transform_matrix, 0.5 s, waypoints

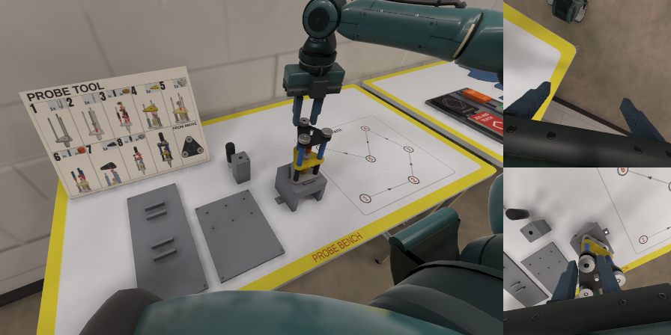R 463 -347 1041, 0 0 -100, -32 -95 0, 31. L 278 361 967, 0 -1 -100, -29 96 -1, 110. Base. Head -26 46. Camera 102 -35 1352, 63 -30 -72, -43 -90 0
right matrix: 0.948 -0.319 0.000 0.463 -0.319 -0.948 0.001 -0.347 0.000 -0.001 -1.000 1.041; gripper: 0.031
left matrix: -0.957 -0.290 0.000 0.278 -0.290 0.957 -0.005 0.361 0.001 -0.005 -1.000 0.967; gripper: 0.110
base: 0.000 0.000 0.000
head: -0.450 0.798

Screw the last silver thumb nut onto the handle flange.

right matrix: 0.996 0.092 -0.001 0.463 0.092 -0.996 0.001 -0.347 -0.001 -0.001 -1.000 1.042
left matrix: -0.957 -0.290 0.000 0.278 -0.290 0.957 -0.005 0.361 0.001 -0.005 -1.000 0.968
